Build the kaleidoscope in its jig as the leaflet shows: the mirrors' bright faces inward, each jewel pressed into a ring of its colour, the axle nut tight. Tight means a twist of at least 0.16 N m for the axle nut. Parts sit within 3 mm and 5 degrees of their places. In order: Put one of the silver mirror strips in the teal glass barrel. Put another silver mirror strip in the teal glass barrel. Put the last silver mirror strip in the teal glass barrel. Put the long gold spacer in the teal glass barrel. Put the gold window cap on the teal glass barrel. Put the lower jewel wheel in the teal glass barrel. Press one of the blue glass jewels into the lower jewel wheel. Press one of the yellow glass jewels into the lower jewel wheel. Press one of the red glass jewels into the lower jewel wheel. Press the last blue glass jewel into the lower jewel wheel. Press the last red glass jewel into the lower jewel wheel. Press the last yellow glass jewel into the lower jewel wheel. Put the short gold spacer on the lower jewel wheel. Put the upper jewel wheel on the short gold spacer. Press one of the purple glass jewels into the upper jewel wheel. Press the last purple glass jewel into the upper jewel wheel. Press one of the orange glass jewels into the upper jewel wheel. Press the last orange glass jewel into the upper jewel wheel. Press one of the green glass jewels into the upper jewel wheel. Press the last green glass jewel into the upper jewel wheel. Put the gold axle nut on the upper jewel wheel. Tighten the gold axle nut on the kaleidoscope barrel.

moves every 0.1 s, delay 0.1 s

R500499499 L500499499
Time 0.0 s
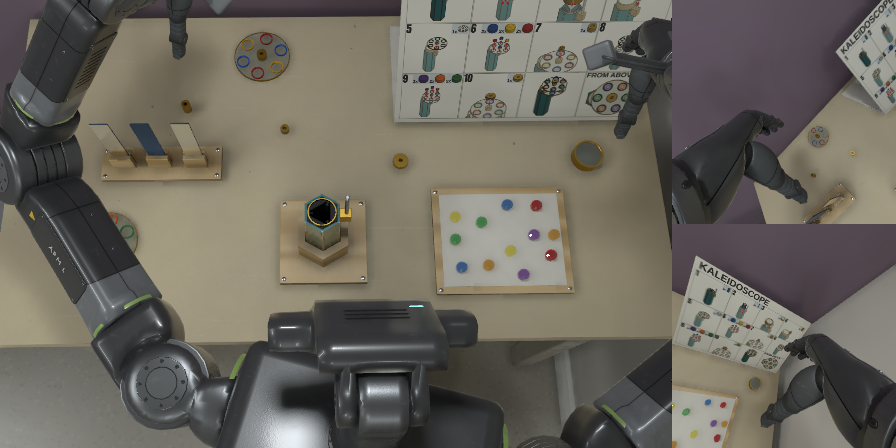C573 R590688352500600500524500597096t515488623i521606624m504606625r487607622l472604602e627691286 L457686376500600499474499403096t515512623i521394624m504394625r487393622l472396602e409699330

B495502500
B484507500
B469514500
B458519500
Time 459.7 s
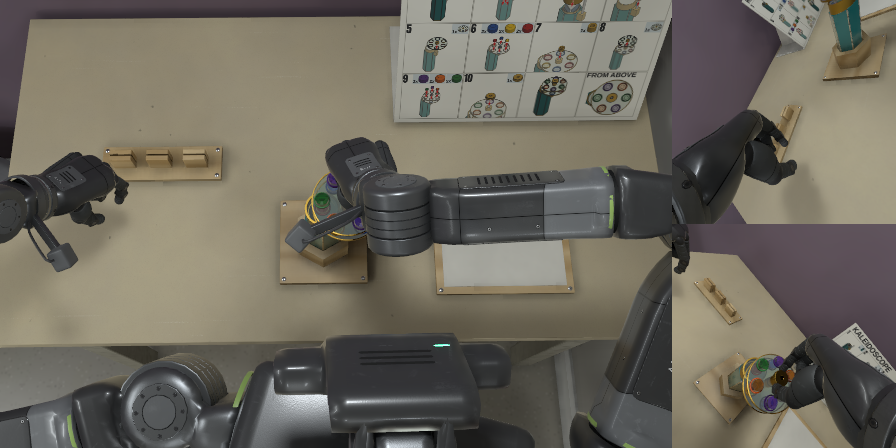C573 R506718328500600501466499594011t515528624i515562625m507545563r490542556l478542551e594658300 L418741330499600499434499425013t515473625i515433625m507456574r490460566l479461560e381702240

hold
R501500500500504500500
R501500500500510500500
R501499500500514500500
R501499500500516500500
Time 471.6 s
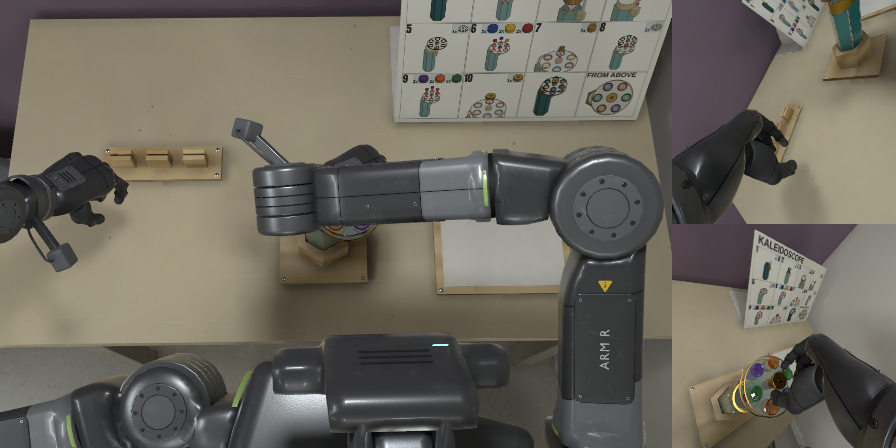C573 R509718329501600501577499564024t514519624i515571625m507544568r490541561l479540555e565653302 L418741330499600499434499425013t515473625i515433625m507456574r490460566l479461560e381702240

Rt501505500m500500505l500500502
Rm500500502r499500502l500500502
Rm499500502l500499502
Rt501504500r500499501
Rr500499501
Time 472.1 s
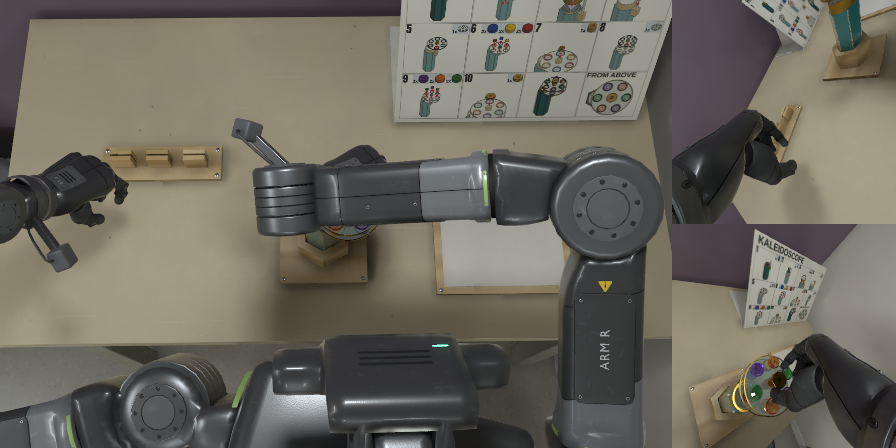C573 R509718328501600501577499564020t515522625i515570625m506543573r490541565l479539559e565653302 L418741330499600499434499425013t515473625i515433625m507456574r490460566l479461560e381702240

Rm500500501
Rt500504499r500500501
hold
hold
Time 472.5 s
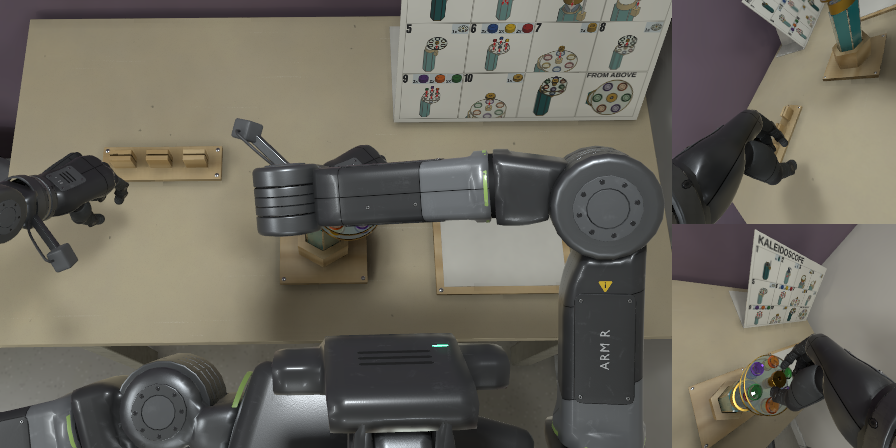C573 R509718328501600501577499564018t515524624i515570625m506543574r490540566l478539559e565653302 L418741330499600499434499425013t515473625i515433625m507456574r490460566l479461560e381702240

Rt500503500
hold
hold
R501499500500495500500
R500499500500486500500
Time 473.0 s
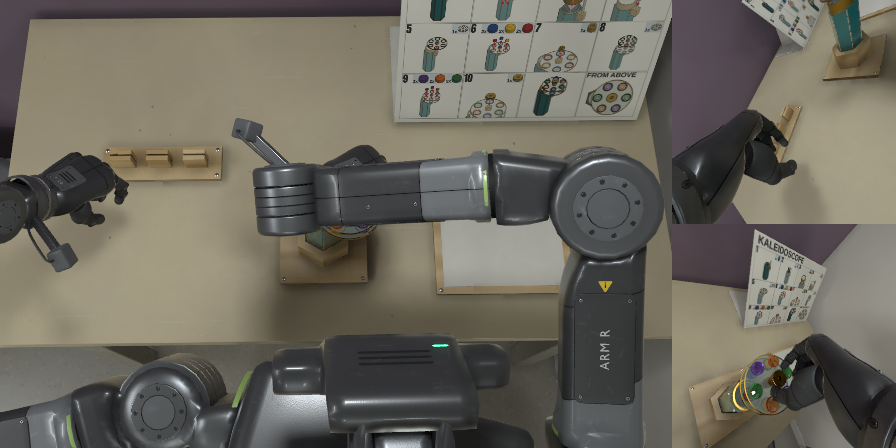C573 R509718328501600501577499564017t515524625i515570625m506543574r490541566l478539559e565653302 L418741330499600499434499425013t515473625i515433625m507456574r490460566l479461560e381702240

R499500500500479500500
R499500500500476500500
R500499499500475500500
R500499499500475501500t499501499
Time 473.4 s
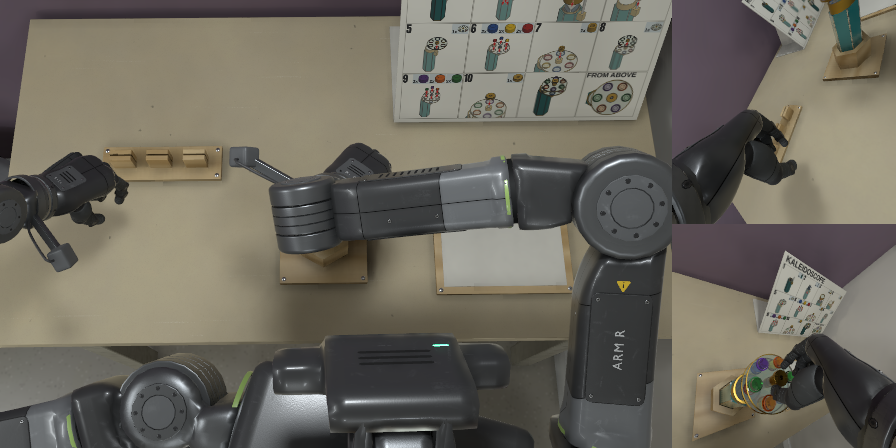C573 R507718328501600501554498584016t515526625i515570625m506543574r490541566l478539559e570653302 L418741330499600499434499425013t515473625i515433625m507456574r490460566l479461560e381702240

R500500499500481501500t499500499
R500500500500491500500t499499500
R500499500
Rt500499500
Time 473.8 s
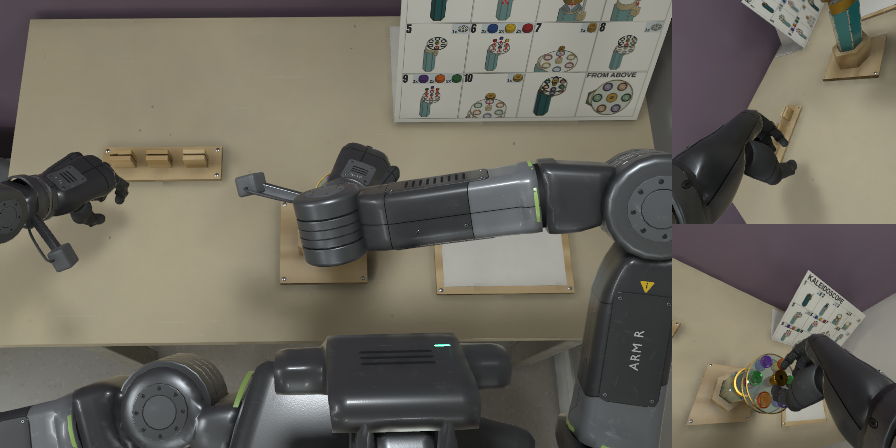C573 R507718328501600501535499594016t515525624i515570625m506543574r490541566l478539559e576654302 L418741330498600499434499425013t515473625i515433625m507456574r490460566l479461560e381702240

Rt500499500
hold
R501499500
hold
hold
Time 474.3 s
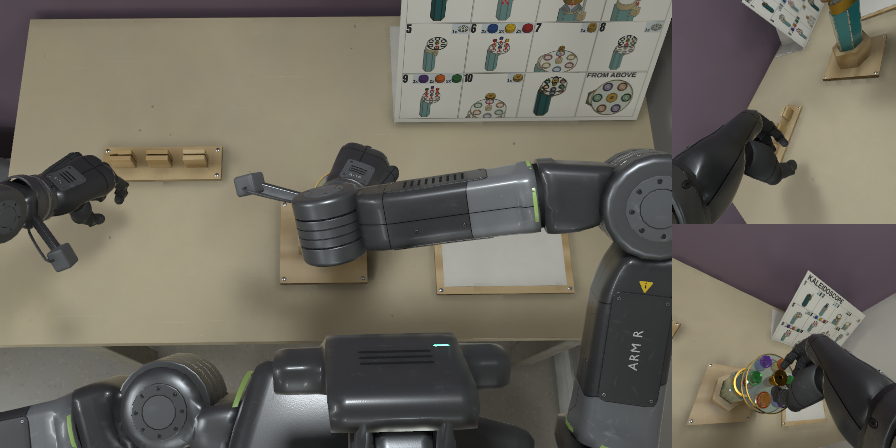C573 R507718328501600501535499594017t515524624i515570625m506543574r490541566l478539559e576653302 L418741330499600499434499425013t515473625i515433625m507456574r490460566l479461560e381702240

hold
R501500500t501504500i500496500
hold
Rt500504500i500496500
Rt500499500i500496500
Ri500496500
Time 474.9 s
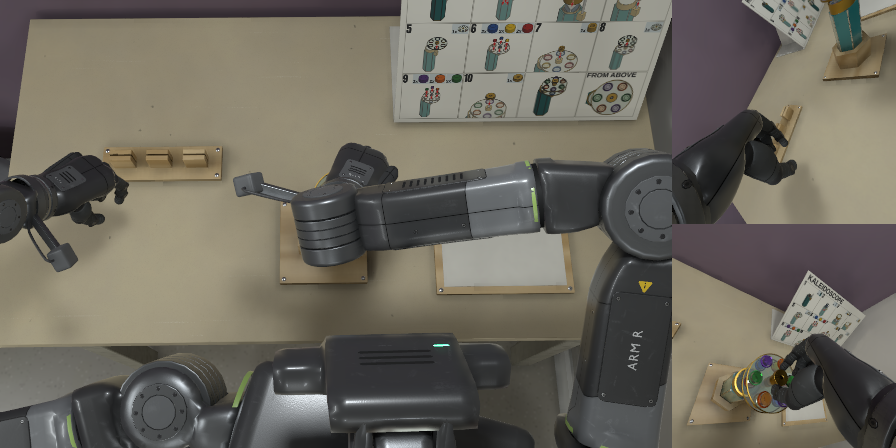C573 R507718328501600501535499594013t515527624i515566625m506543574r490541566l478539559e576653302 L418741330499600499434499425013t515473625i515433625m507456574r490460566l479461560e381702240

Ri500496500
Ri500499500
Rt500506499i500496499m500500499r500500499
Rt501511498i501491497m500500497r500500497l501501498
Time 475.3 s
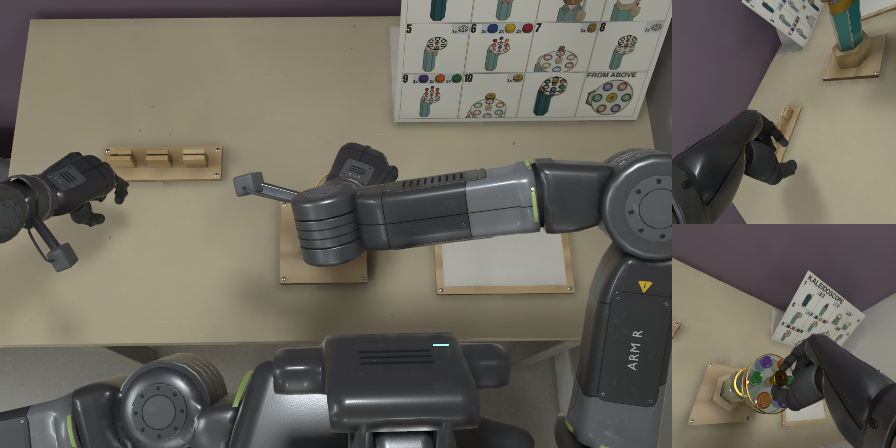C573 R507718328501600501535499594014t515525624i515564626m506543574r490541566l478539559e576653302 L418741330499600499434499425013t515473625i515433625m507456574r490460566l479461560e381702240

Rt501514497i502488496
Rm500500497r500500497l501501497
Rt501513497i502488497m500500497r500500497
Rm500500497l500500498
Rm500500497r500500497l500500498
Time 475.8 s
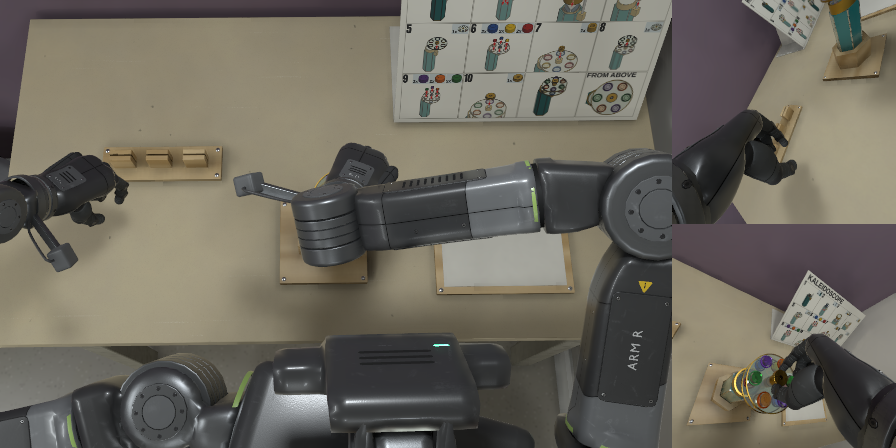C573 R507718328501600501535499594011t515528624i516562625m506544570r490541562l479540556e576654302 L418741330499600499434499425013t515473625i515433625m507456574r490460566l479461560e381702240

Rm500500497l500500498
hold
Rm500500497r500501497l500501498
hold
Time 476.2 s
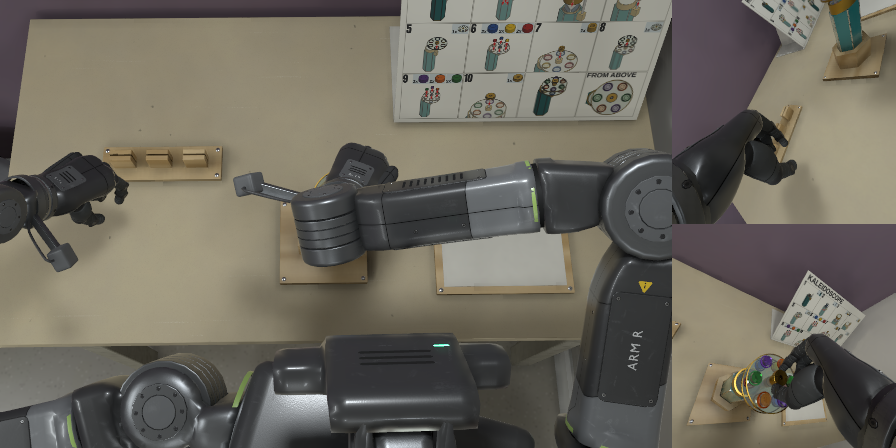C573 R507718328501600501535499594010t515528624i516562626m506544567r490540559l479540554e576653302 L418741330499600499434499425013t515473625i515433625m507456574r490460566l479461560e381702240

Rm500500497l500501498
hold
Rm500501498r500501499l500501499
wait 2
R501499500500502500500
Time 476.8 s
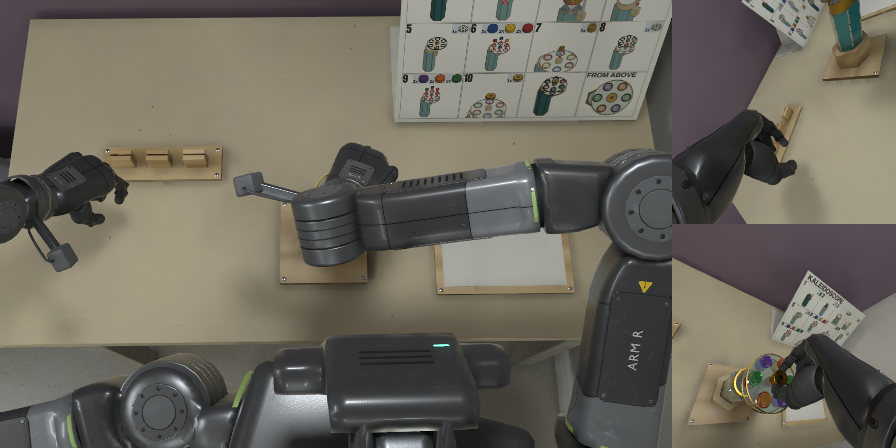C573 R507718328501600501535498594011t515528624i516562626m506545563r490542557l478542551e576653302 L418741330499600499434499425013t515473625i515433625m507456574r490460566l479461560e381702240

R501499500500505500500
R501500500500508500500
R501500500500510500500
R501499500500510500500
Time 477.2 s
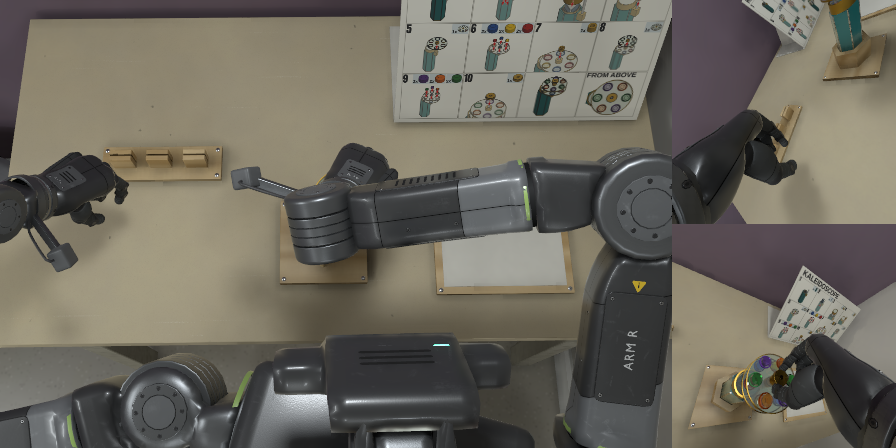C573 R507718328501600501543498590011t515528624i516562626m506545563r490542557l478542551e574653302 L418741330499600499434499425013t515473625i515433625m507456574r490460566l479461560e381702240

R501499500500510500500
R501500500500510501500
R501500500500510501500
R501500500500509500500t505512497i501488496r499501499
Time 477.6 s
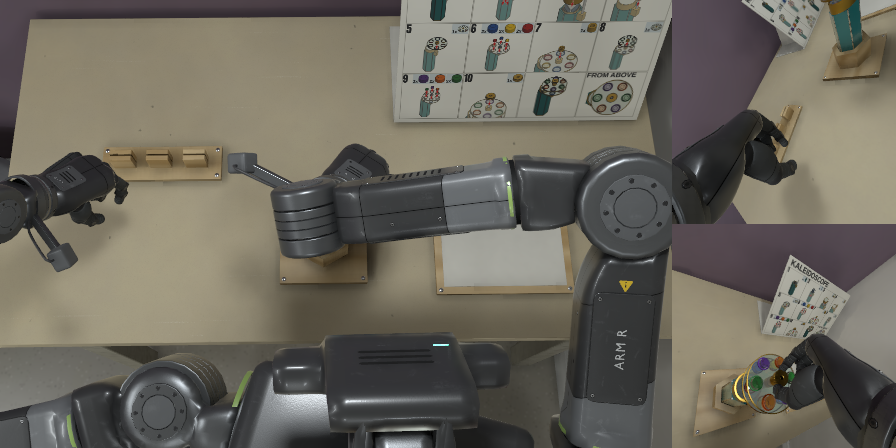C573 R507718328501600501555499583010t513528624i516562626m506545563r490542557l478542551e570653302 L418741330499600499434499425013t515473625i515433625m507456574r490460566l479461560e381702240

R501499500499510500500
R501499500500510500500
R501500500500510500500
R501499500500510500500
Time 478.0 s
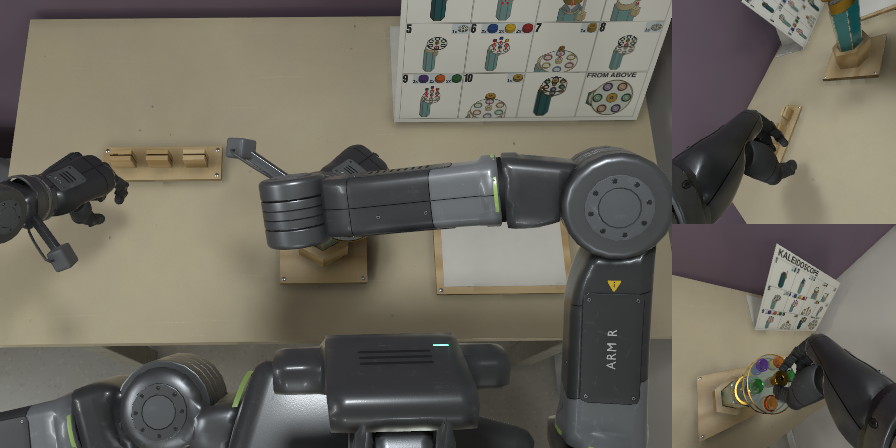C573 R507718328501600501566499575010t512528624i516562625m506545563r489543556l478542551e567653302 L418741330499600499434499425013t515473625i515433625m507456574r490460566l479461560e381702240

R501499500500510500500t507513497i501489497
R501500500500510500500
R501500500500508500500
hold
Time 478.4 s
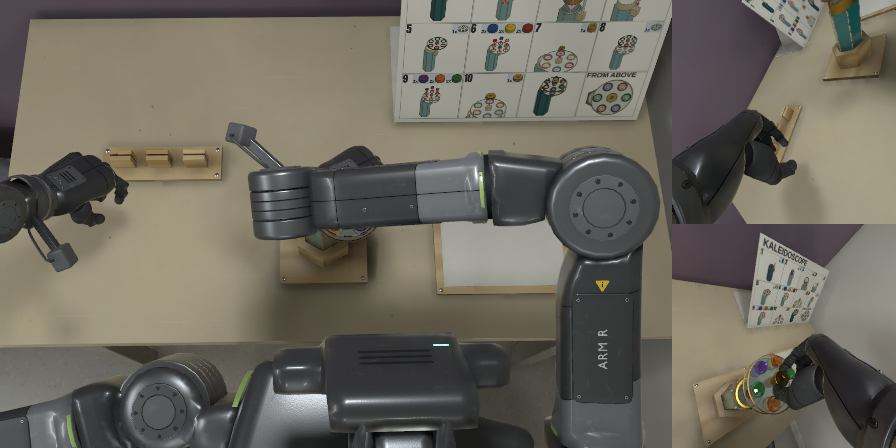C573 R507718328501600501577499564010t516528624i515562625m506545563r489543556l478542551e564654302 L418742330499600499434499425013t515473625i515433625m507456574r490460566l479461560e381702240

hold
hold
Rt501506498i501495498e499505502
Rt499500500i500501500
Rt500499500
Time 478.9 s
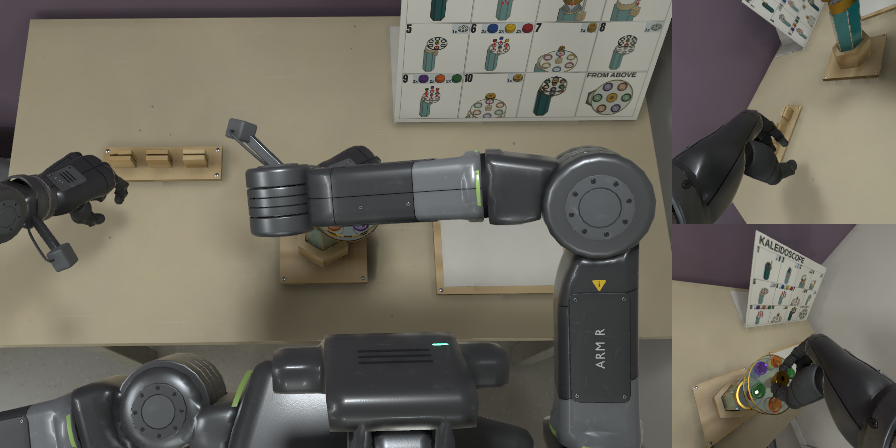C573 R507718328501600501577499563010t517528624i515562625m506545563r489543556l478542551e564654302 L418742330498600499434498425013t515473625i515433625m507456574r490460566l479461560e381703240

R502499499t500498500i499501500
Rt500498500i499502500
Rt500498500i500502500
Rt499496500i500506500m500499504r500499504l501498502
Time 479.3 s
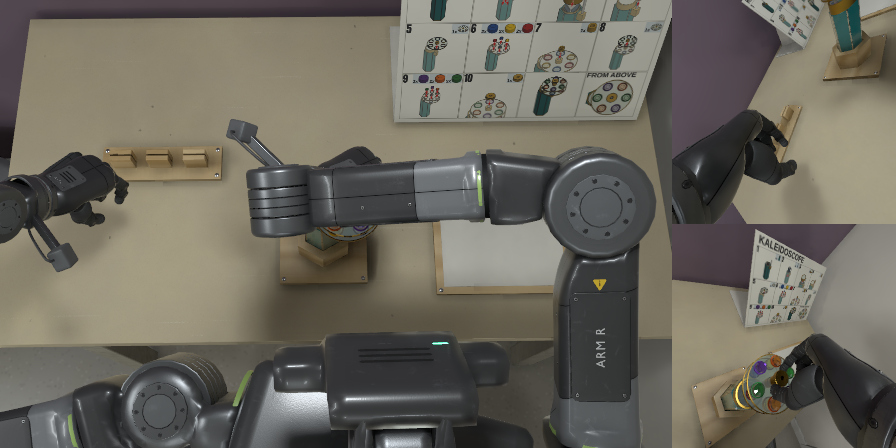C573 R507718328501600501577499563014t516525624i515565626m506545563r489543556l478542551e564655303 L418741330498600499434499425013t515473625i515433625m507456574r490460566l479461560e381703240

Rt499498500i500505500l500499503
Rt499499500m500498508r500498507l501498505
Rt499501500i500501500m500499507l500499504
Rm500500506r500501503
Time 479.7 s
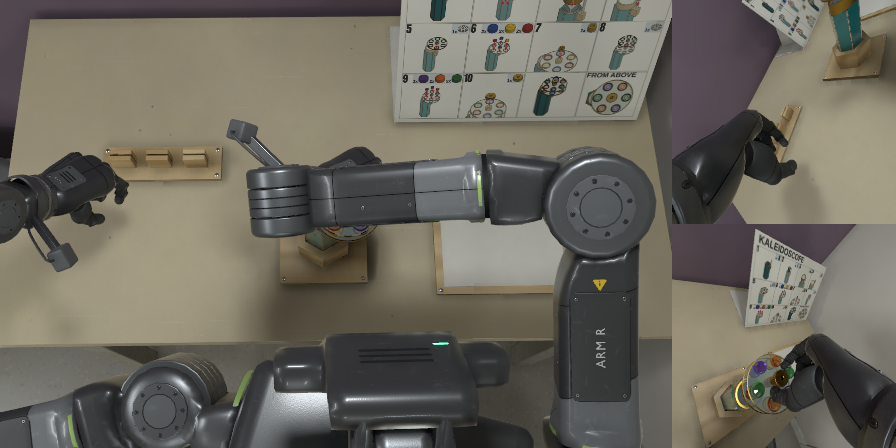C573 R507718328501600501577499563018t516523624i515570626m506543567r490541560l478541554e564655303 L418741330499600499434499425013t515473625i515433625m507456574r490460566l479461560e381703240

Rm500500502r500500502l500500502
Rm500501502r500500502
Rl500500502
hold
Rr500499501
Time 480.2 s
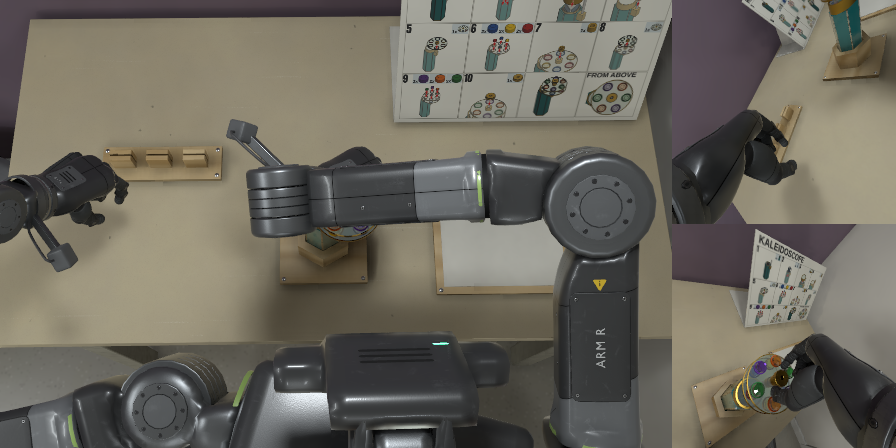C573 R507718328501600501577499563018t515524624i515570626m507543574r490541565l478540559e564655303 L418741330499600499434499425013t515473625i515433625m507456574r490460566l479461560e381703240

hold
Rl501499501
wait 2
R501499500500497500500t500498500i500501500
R501498500500493500500
R501496499499489501500
R501496499499486501500
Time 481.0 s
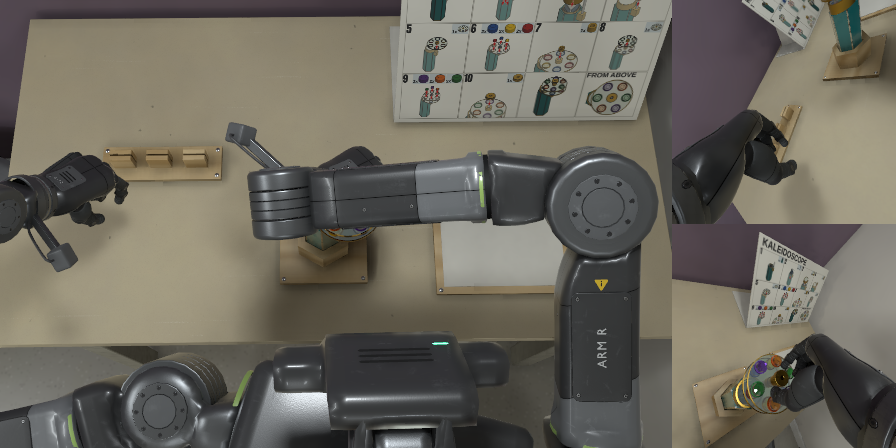C573 R507718328501600501574499567019t515523624i515571626m507543574r490540566l479539560e565655303 L418741330499600499434499425013t515473625i515433625m507456574r490460566l479461560e381703240

R501497500500485500500
R501499500500485500500
R501499500500484500500
R501500500500484500500
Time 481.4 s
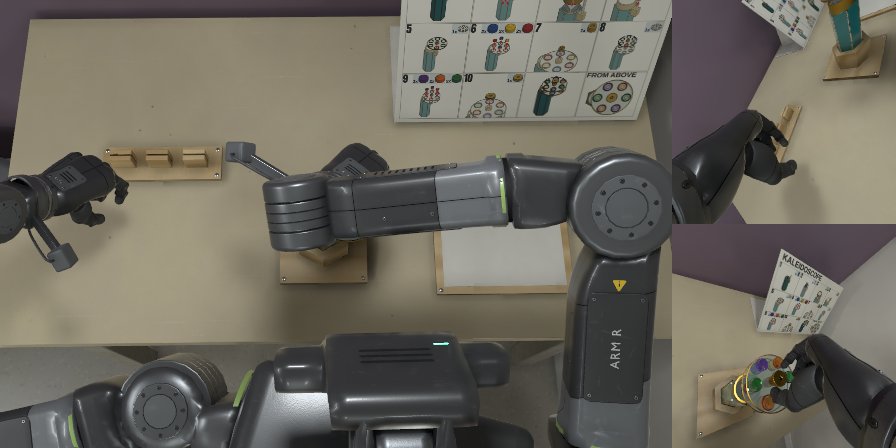C573 R507717328501600500559499581020t515522624i515571626m507543574r490540566l479539560e569654302 L418741330499600499434499425013t515473625i515433625m507456574r490460566l479461560e381703240

R502500500500484500500
R501500500500484501500
R501499500500485501500
R501499500500485500500
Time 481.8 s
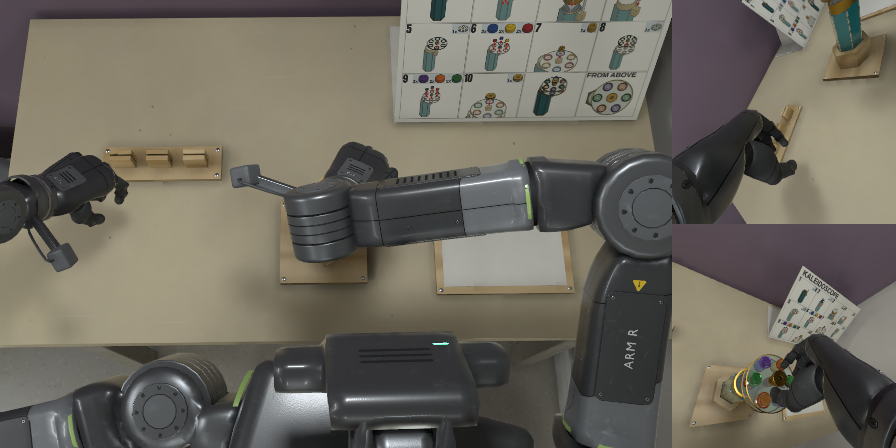C573 R506717328501600500539499592020t515522624i515571626m507543574r490540566l479539560e575655302 L418741330499600499434499425013t515473625i515433625m507456574r490460566l479461560e381703240

R501499499500484500500
R501499500500484500500
R501500500500484500500
R501501500500485501500
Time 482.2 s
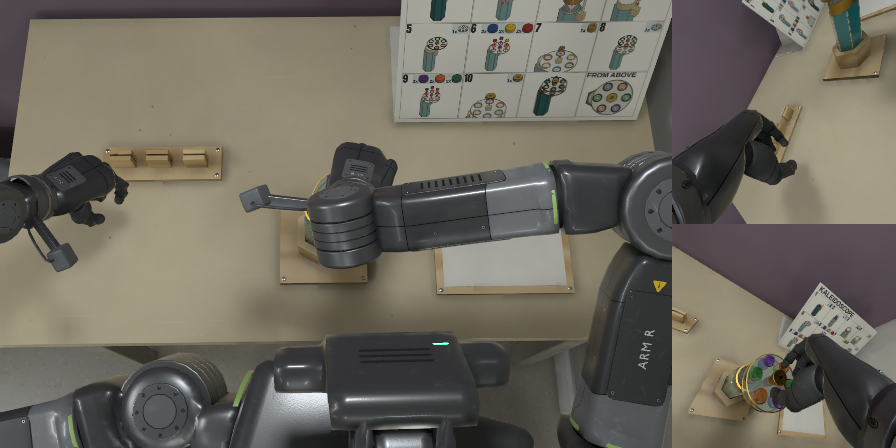C573 R506717328501600500517499599020t515522624i515571626m507543574r490540566l479539560e581656302 L418741330499600499434499425013t515473625i515433625m507456574r490460566l479461560e381703240

R501502500500487501500
R501502500500489500500
R501501500500491500500
R501500500500494500500
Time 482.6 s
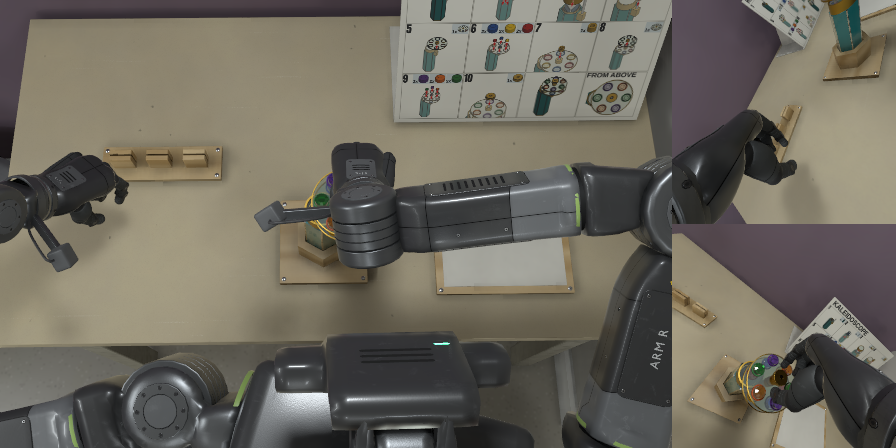C573 R506718327501600501497499600020t515522624i515571626m506543574r490540566l479539560e587658302 L418741330499600499434499425013t515473625i515433625m507456574r490460566l479461560e381703240

R502500500500496500500
hold
hold
hold
